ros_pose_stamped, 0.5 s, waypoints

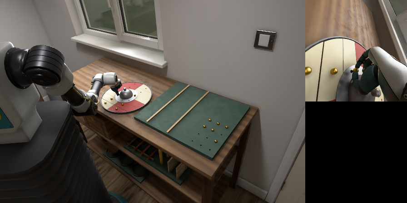R 599 -222 28, 13 -20 -97, 94 34 6, 3, tips 18 34 106, 18 58 108, 7 45 63, -10 43 56, -22 42 51. Base. Camera -559 -538 814, 79 6 -60, 0 -99 -11
pose: {position: {x: 0.5991, y: -0.2216, z: 0.0277}, orientation: {x: 0.574, y: 0.810, z: -0.042, w: 0.111}}
gripper: {position: 0.0026}
thumb: {thumb_x: 0.0177, thumb_y: 0.0335, thumb_z: 0.1064}
index: {index_x: 0.0183, index_y: 0.0576, index_z: 0.1081}
middle: {middle_x: 0.0067, middle_y: 0.0446, middle_z: 0.0633}
ring: {ring_x: -0.0097, ring_y: 0.0429, ring_z: 0.0560}
little: {little_x: -0.0220, little_y: 0.0418, little_z: 0.0509}
base: {forward: 0.0000, left: 0.0000, turn_left: 0.000}

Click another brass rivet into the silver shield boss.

pose: {position: {x: 0.5986, y: -0.2217, z: 0.0109}, orientation: {x: 0.574, y: 0.810, z: -0.042, w: 0.111}}
gripper: {position: 0.0009}
thumb: {thumb_x: 0.0186, thumb_y: 0.0405, thumb_z: 0.1033}
index: {index_x: 0.0193, index_y: 0.0506, index_z: 0.1041}
middle: {middle_x: 0.0067, middle_y: 0.0446, middle_z: 0.0632}
ring: {ring_x: -0.0098, ring_y: 0.0430, ring_z: 0.0557}
little: {little_x: -0.0215, little_y: 0.0411, little_z: 0.0519}
base: {forward: 0.0003, left: 0.0002, turn_left: 0.000}
